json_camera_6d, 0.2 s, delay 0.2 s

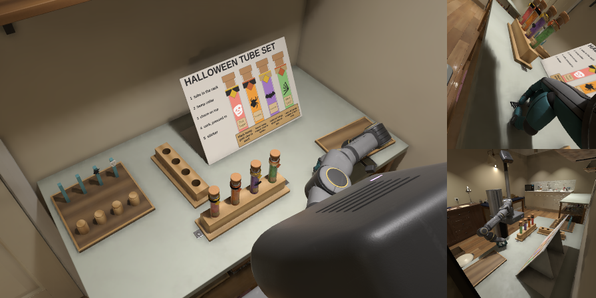R 327 86 1221, -8 67 74, -99 -10 -2, 3, tips 14 27 90, 15 47 92, 6 37 58. Base. Camera 960, 0 -67 -74
{"arm": {"position": [0.327, 0.086, 1.221], "rotation": [-0.065, 0.736, -0.674, -0.995, -0.103, -0.017], "gripper": 0.003, "thumb": [0.014, 0.027, 0.090], "index": [0.015, 0.047, 0.092], "middle": [0.006, 0.037, 0.058]}, "base": [0.000, 0.000, 0.000]}

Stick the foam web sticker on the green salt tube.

{"arm": {"position": [0.327, 0.081, 1.215], "rotation": [-0.064, 0.737, -0.673, -0.995, -0.102, -0.018], "gripper": 0.000, "thumb": [0.014, 0.028, 0.090], "index": [0.015, 0.045, 0.091], "middle": [0.005, 0.037, 0.058]}, "base": [0.000, 0.000, 0.000]}
